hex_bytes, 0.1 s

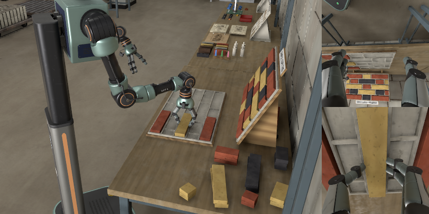R 125 893 1476, 0 100 -1, 96 0 -28, 44, tips 0 -30 145, 12 30 146, -12 31 146. L -123 758 1898, 49 85 -21, 40 0 92, 126, tips 0 75 145, 12 -74 147, -12 -74 147. Base. Camera 1791, 0 48 88, 100 0 0

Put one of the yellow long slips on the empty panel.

8017FF812800800800C5A800800800800800800800800800800800800800800800000800800800800800800800800800800800800
